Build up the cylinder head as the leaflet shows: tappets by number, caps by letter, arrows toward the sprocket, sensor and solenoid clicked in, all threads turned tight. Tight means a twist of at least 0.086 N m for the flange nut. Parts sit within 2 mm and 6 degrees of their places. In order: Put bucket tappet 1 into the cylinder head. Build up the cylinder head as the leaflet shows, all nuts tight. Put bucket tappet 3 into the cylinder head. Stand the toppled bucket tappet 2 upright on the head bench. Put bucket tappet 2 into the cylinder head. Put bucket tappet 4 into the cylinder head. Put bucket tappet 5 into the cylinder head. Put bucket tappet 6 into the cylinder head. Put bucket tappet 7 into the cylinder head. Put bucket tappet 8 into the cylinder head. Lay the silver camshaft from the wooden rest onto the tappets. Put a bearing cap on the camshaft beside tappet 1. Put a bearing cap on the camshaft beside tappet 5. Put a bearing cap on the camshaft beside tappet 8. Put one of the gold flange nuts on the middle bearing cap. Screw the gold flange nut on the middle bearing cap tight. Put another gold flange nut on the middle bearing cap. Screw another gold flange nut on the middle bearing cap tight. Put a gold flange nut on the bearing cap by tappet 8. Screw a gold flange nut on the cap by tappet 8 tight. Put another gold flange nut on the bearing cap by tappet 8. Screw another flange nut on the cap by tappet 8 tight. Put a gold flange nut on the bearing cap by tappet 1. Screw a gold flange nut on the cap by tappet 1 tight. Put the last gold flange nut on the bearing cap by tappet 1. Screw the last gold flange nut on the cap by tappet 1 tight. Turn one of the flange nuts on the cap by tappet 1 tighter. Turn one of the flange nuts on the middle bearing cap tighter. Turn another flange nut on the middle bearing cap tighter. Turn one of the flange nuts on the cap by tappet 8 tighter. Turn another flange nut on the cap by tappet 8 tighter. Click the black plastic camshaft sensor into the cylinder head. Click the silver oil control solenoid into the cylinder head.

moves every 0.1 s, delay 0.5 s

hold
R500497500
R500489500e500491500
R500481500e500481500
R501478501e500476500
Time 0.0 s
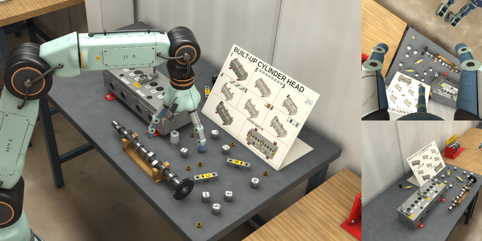C538 R504701495499600500435500576142t500418647i571541647m429541647e420644476

R501482501e500477500
R500489500e499482500
R499497499
hold
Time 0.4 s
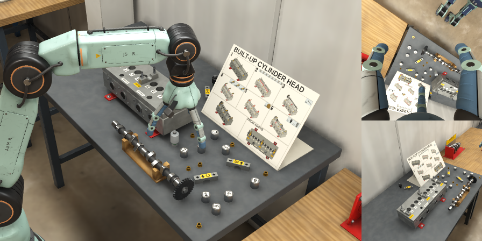C538 R504696495500600500435500576142t500418647i571541647m429541647e420640476

hold
hold
hold
hold
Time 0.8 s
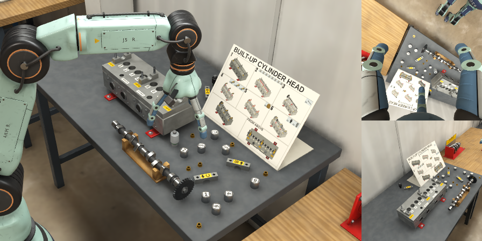C538 R504692495499600500435500576142t500418647i571541647m429541647e420632476

B504503500
B509508499
B514513499
B519517499
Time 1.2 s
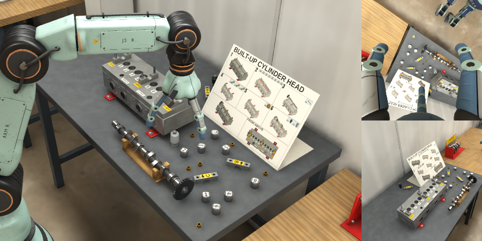C538 R504691495499600500435500576142t500418647i571541647m429541647e419633476

B523521498
B527524498
B531527498
B534531497
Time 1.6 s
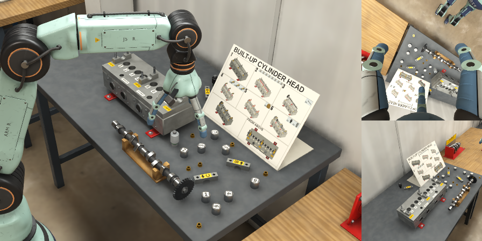C538 R505691499499600500435500576142t500418647i571541647m429541647e420632481

B537533497
B538535497
B539536497
B541537497
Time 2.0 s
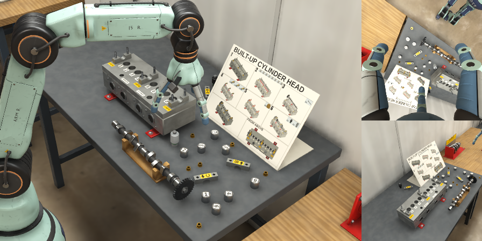C538 R507691513499600500436500577142t500418647i571541647m429541647e422632496

B541536497
B541537497
B540536497
B538534497
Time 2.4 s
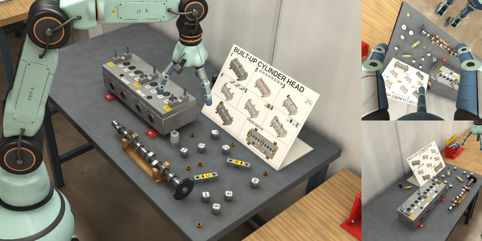C538 R511691535499600500437500577142t500418647i571541647m429541647e426632518

B536532497
B533530497
B529526498
B526523498
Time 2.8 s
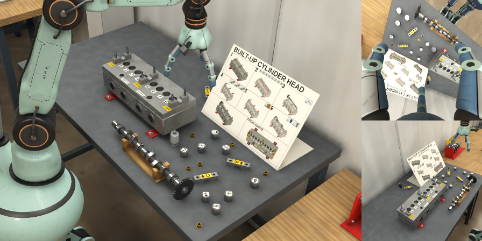C538 R515691558499600500437500578142t500418647i571541647m429541647e429632542

B522519498
B518516499
B512511499
B507507499
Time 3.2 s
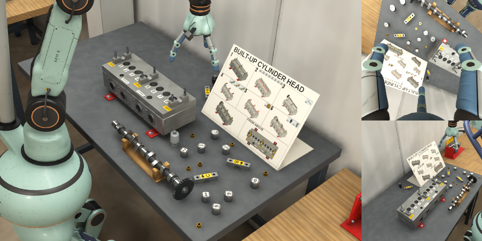C538 R518691577499600500438500578142t500418647i571541647m429541647e433632562

hold
hold
hold
hold
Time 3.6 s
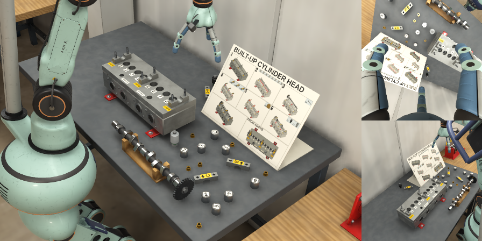C538 R520692588499600500438500579142t500418647i571541647m429541647e435632572

hold
R500494500t500507500i494497500m506497500
R500490498t500512500i490494500m510494500
R501500490500502500500t500511500i490494500m510494500
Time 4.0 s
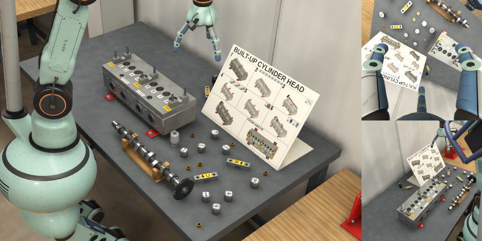C538 R520691588499600500438500579142t500418647i571541647m429541647e435633573

R501514481500504500500t500509499i491495499m509495499
R501524475500508500500t500506500i491495500m509495500
R502528473500511500500t500505500i490495500m510495500
R502530473500512500500t500505500i490494500m510494500
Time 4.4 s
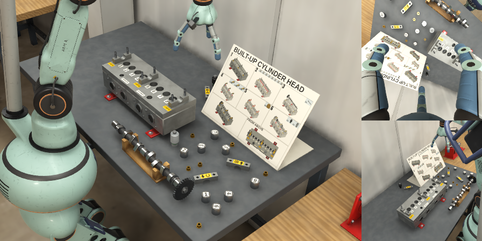C538 R520689587500600500438500579135t500424647i565538647m435538647e435633573

R502531473500513500500t500507500i490494500m510494500
R502531474499514500500t500508500i490494500m510494500
R502531474499515500500t500508500i490494500m510494500
R502531474500515499500t500508500i490494500m510494500
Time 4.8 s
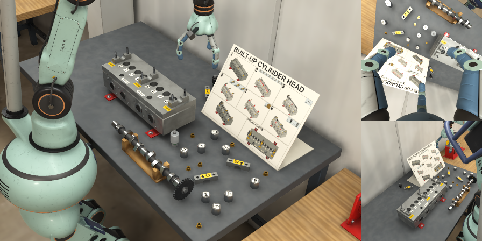C538 R521698578499600500447499585111t500434647i554531647m446531647e434632571

R501532473500516499500t500508500i490494500m510494500
R501531474499516500500t500509500i489494500m511494500
R502531475499516500500t500510500i490494500m510494500
R502532474500517500500t500512500i495497500m505497500
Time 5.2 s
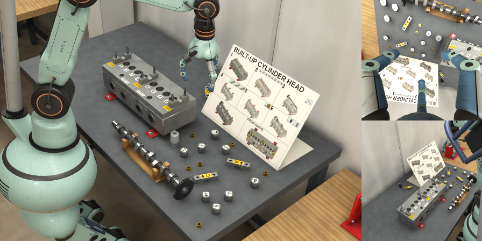C538 R522712566499600500466499594087t500443647i542525647m458525647e437633569

R502531474500516500500t500512500i496498500m504498500
R502531474499516499500t500512500
R501533475499516499500t500507498i488493496m512493496
R501532475500515500500t500504500i499500500m501500500
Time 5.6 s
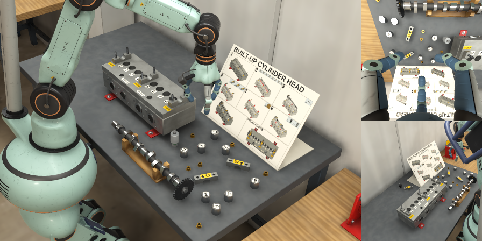C538 R522726554499600500491500600062t500454647i531518647m469518647e442635566

R502531475500515500500
R502532474499514500500t500501501
R502532475499513499500
R502533476500512499500
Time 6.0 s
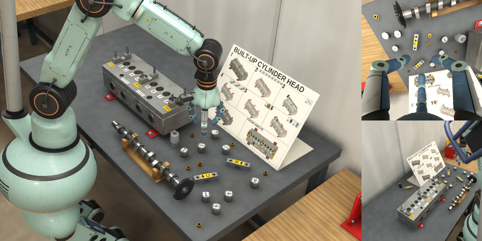C538 R523741543500600500516500599045t500467647i526515646m474515646e448638562

R501533476500511500500i501500500m499500500
R501532476499510500500
R501532477499509499500
R501529480500506499500
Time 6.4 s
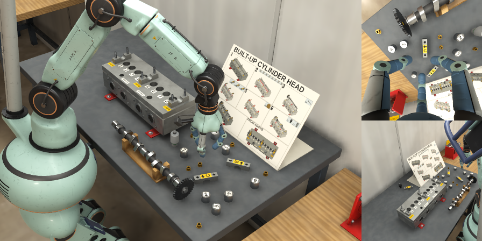C538 R524755532500600500537500593045t500469647i526516647m474516647e456643556

R501524484
R501517490
R500512494499500500500
R500506498
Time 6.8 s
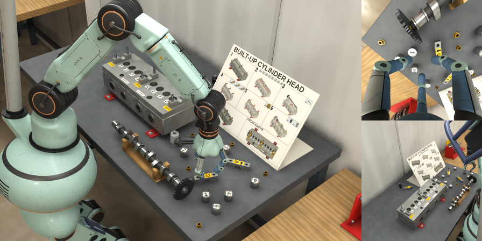C538 R525769521500600500551500586046t500469647i527516647m473516647e465650549

hold
R500500500
hold
R500501500
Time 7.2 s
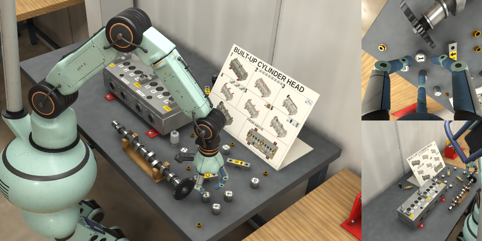C538 R525778516500600500552500585046t500469647i527516647m473516647e469655545

R500509501
R499517501
R499518501
R500515500
R500508500
hold
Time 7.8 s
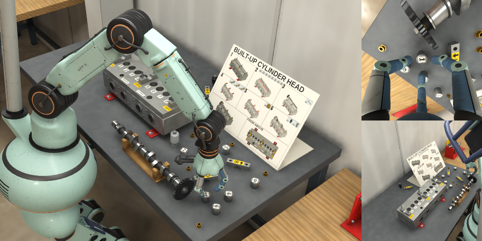C538 R525780516500600500552500585046t500469647i527516647m473516647e470656545

hold
Rt500505500i495497500m505497500
hold
Rt500505500
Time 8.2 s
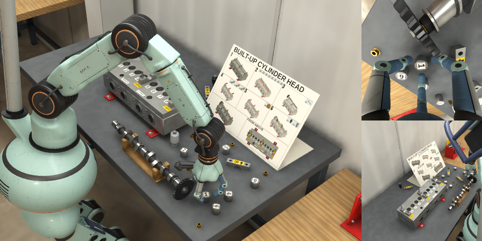C538 R525786517500600500552500585046t500469647i527516647m473516647e473659544

Rt500505500i495497500m505497500
Rt500505500i495497500m505497500
Rt500505500i495497500m505497500
Rt500505500i495497500m505497500
Rt500501499i498499499m502499499
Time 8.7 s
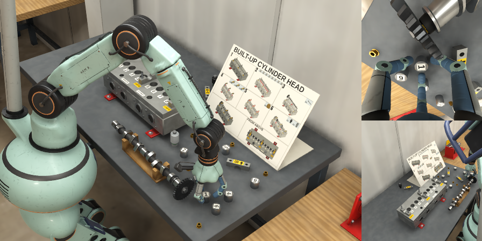C538 R525786517500600500552500585037t500473647i523513647m477513647e472659544

Rt500506497i493496496m508496496
Rt500510495i486492493m514492493
Rt500514494i483490491m517490491
hold
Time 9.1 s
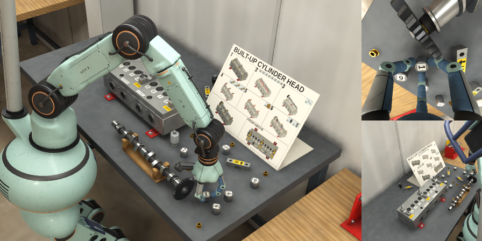C538 R525786517500600500552500585027t500478647i519511647m481511647e472659544

hold
hold
R500488500
R499474502
R497460510
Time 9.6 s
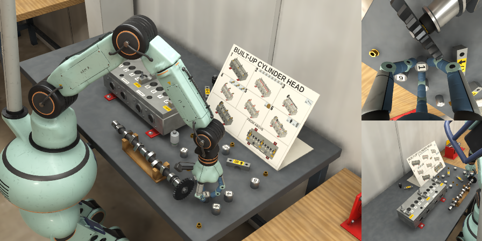C538 R525786517500600500552500585024t500480646i517510646m483510646e473659544

R496451519
R493450531500498500500
R491455541500495501500
R489462547500492501500
R487468551501491501500
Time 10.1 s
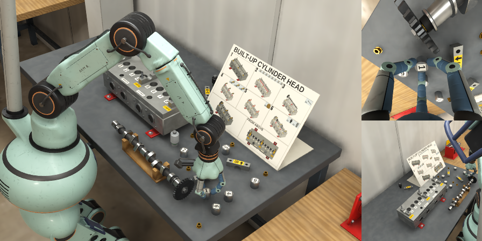C538 R524775518500600500552500585024t500480646i517510646m483510646e467653547

R484472554501490500500
R483476555501489500500
R482479558501487501500
R482483558501486501500
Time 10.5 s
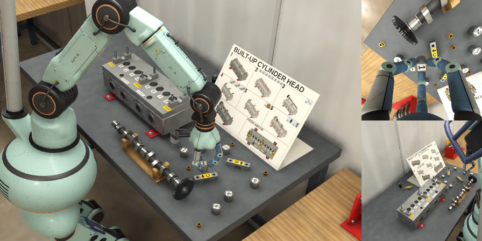C538 R521757532500600499548501588024t500480646i517510646m483510646e454641558

R480485559501485501500
R478487557501485501500
R477489557501485500500
R476490558501484500500
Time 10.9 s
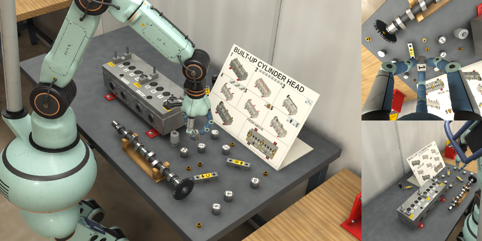C538 R514745556501600499533500594024t500480646i517510646m483510646e440634568

R475492558501483501500
R474494558501484501500
R473496558501484501500
R472497556501484501500
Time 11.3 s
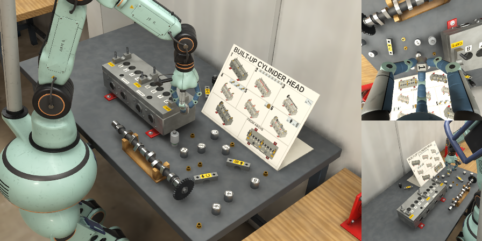C538 R505739581500600499512501599024t500480646i517510646m483510646e429631572

R470498557501483501500
R469499556501484500500
R468501556501485500500
R468502554501486501500
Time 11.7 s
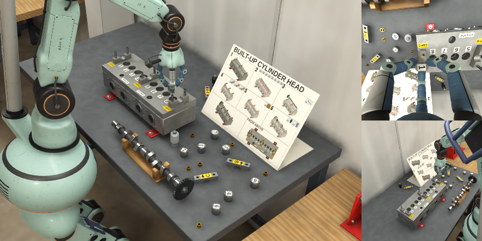C538 R494736606501600499487501599024t500480646i517510646m483510646e424630575

R466505555501486501500
R466507553501487501500
R464509553501488501500
R463512552501490501500
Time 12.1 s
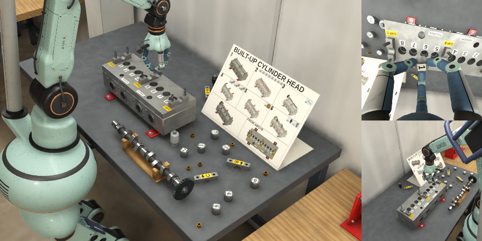C538 R480735630501600499464502593024t500480646i517510646m483510646e424630579

R465517547501493501500
R468521542501495501500
R478521529
R488520516
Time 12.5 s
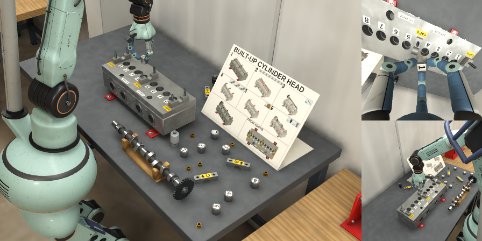C538 R465737653501600499446501584024t500480646i517510646m483510646e426633589

R495512506
R499504502
R500500501501500500500
R500500500
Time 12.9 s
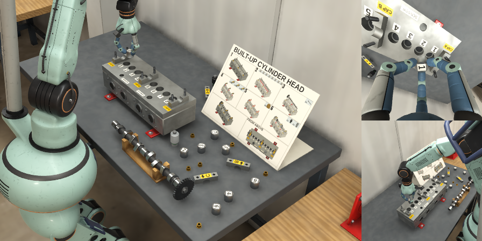C538 R451744672500600499438501578024t500480646i517510646m483510646e426639602

hold
hold
hold
R500508498
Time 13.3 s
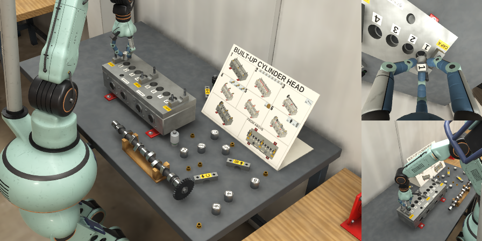C538 R449749675500600500438500578024t500480646i517510646m483510646e426640604

R500516497
R501516498
R500512499
R500507500
hold
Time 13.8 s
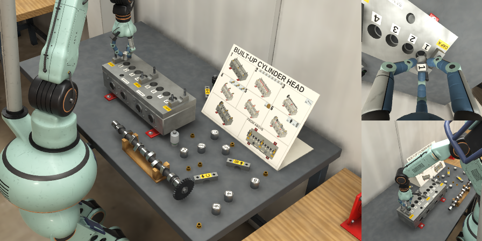C538 R449749674500600500438500578024t500480646i517510646m483510646e426640604

hold
hold
Rt500506498i491496496m509495496
R500500500t500499500i499500500m501500500
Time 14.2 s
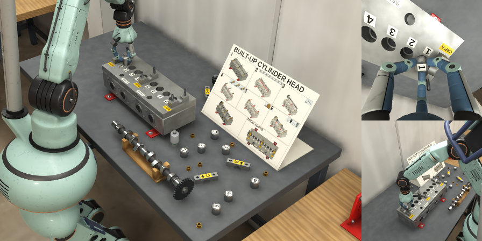C538 R449755674500600500438500578024t500480646i517510646m483510646e427642606

Rt500498500i502501500m498501500
Rt500496500i504502500m496502500
hold
hold
Rm498501500
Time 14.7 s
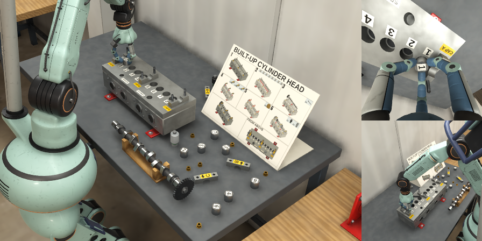C538 R449756674500600500438500578025t500479647i518510647m482510647e427642606

Ri501501500
R500493500
R500481500i501502500
R503475488t500495500i505503500m496503500
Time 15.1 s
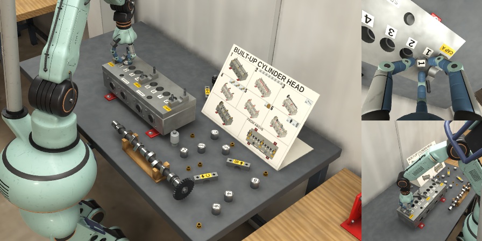C538 R449756674500600500438500578033t500475647i521512646m479512647e427642606

R510476466t500494500
R516481450m496503500
R519484444i502501500m498501500
R521488442
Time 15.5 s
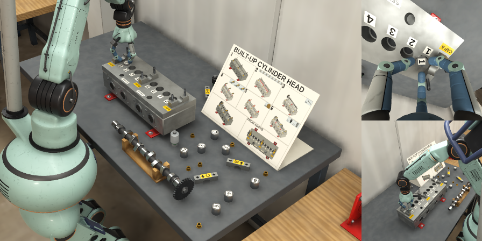C538 R449752674500600500438500578035t500475647i522513646m478513647e427640605

R523490442
R525492442
R527494442
R529497442
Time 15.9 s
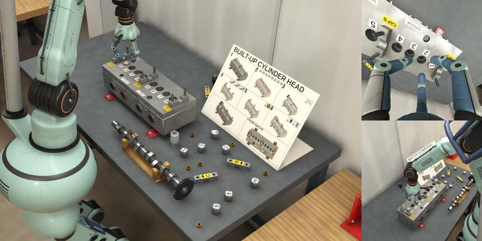C538 R455743655500600501438499578045t500469647i526515646m474515647e424633588

R530499443
R532502445
R533505446
R535509446498500499500
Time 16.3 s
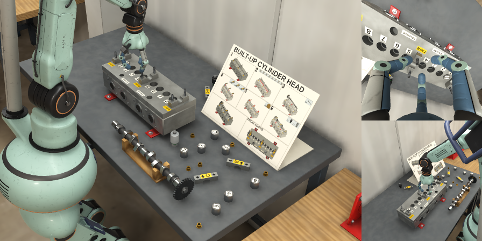C538 R468739627499600501438499578045t500469647i527515647m474515647e418628574

R536513448
R537519450
R536525454
R534533458
